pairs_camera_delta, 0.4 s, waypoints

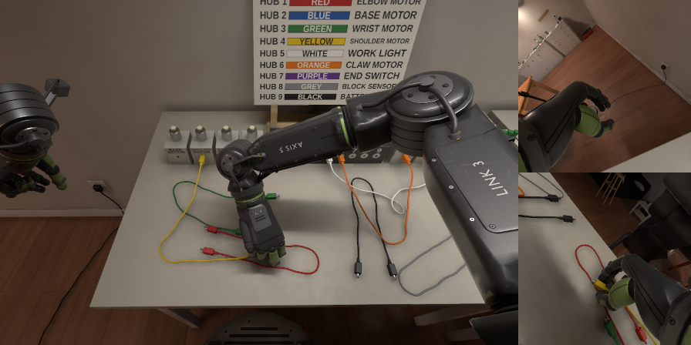R 23 165 548, 3 61 79, 40 72 -57, 22, tips 15 28 124, 24 65 125, 6 65 125, -10 41 66, -21 39 59. L -426 24 496, 0 59 81, 100 1 -1, 22, tips 15 -28 125, 24 -65 126, 7 -66 126, -10 -41 66, -21 -40 59. Base. Head 0 52. Camera 551, 0 -62 -79

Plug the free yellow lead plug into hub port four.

R: position x=-1 y=-1 z=+1 rotation rx=+0.1 ry=+0.0 rz=+0.0 grip=-8 thumb thumb_x=+0 thumb_y=+4 thumb_z=+0 index index_x=+0 index_y=-4 index_z=+0 middle middle_x=+0 middle_y=-4 middle_z=+0 ring ring_x=+0 ring_y=+0 ring_z=+0 little little_x=+1 little_y=+0 little_z=+0 | L: position x=+0 y=+0 z=+0 grip=+1 thumb thumb_x=+0 thumb_y=+0 thumb_z=+0 index index_x=+0 index_y=-1 index_z=+0 middle middle_x=+0 middle_y=+0 middle_z=+0 ring ring_x=+0 ring_y=+0 ring_z=-1 little little_x=+0 little_y=+0 little_z=+0 | base forward=+0 left=+0 turn_left=+0.0
